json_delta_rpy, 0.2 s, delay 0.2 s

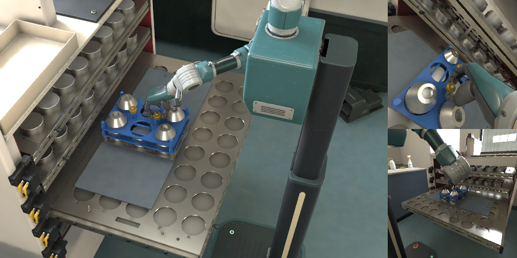R 451 -150 142, 6 -1 -100, 100 8 6, 27, tips 15 27 124, 24 68 125, 6 70 125, -10 40 65, -21 39 59. Base. Camera -23 999 1394, 19 -66 -73, -96 -29 1

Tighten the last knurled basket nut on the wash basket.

{"arm": {"position": {"x": 0.4, "y": -0.7, "z": -0.5}, "rotation": {"roll": 0.1, "pitch": -0.4, "yaw": 2.4}, "grip": 0.19, "thumb": {"thumb_x": 0.4, "thumb_y": 4.3, "thumb_z": -1.9}, "index": {"index_x": -0.1, "index_y": -0.8, "index_z": -1.0}, "middle": {"middle_x": -0.2, "middle_y": -0.5, "middle_z": -1.0}}}
